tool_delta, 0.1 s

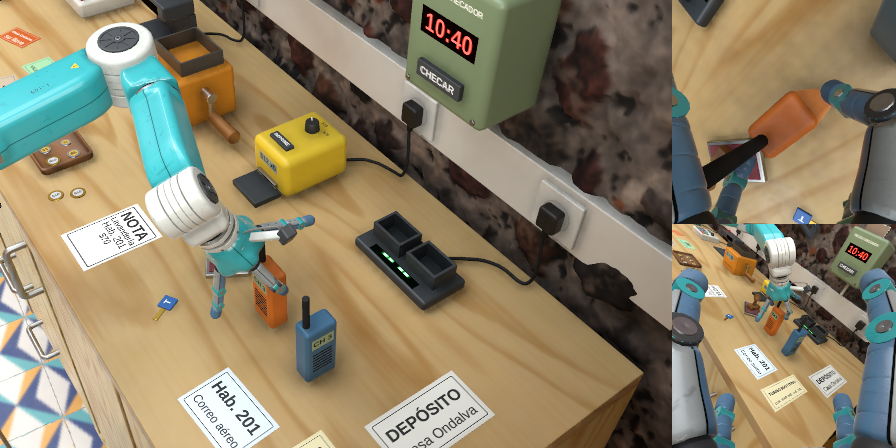R -200 611 262, 14 7 99, 93 34 -16, 126, tips 0 -73 123, 72 0 123, 0 72 123, -72 0 123. L -86 795 721, 40 87 29, 59 0 -81, 72, tips 0 43 123, 95 0 110, 0 -43 123, -92 0 112. Camera 905, 1 70 72, 100 -2 0

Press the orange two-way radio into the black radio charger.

R500500500 L501499508500500500482t500488500i501500499m500512500r496500496
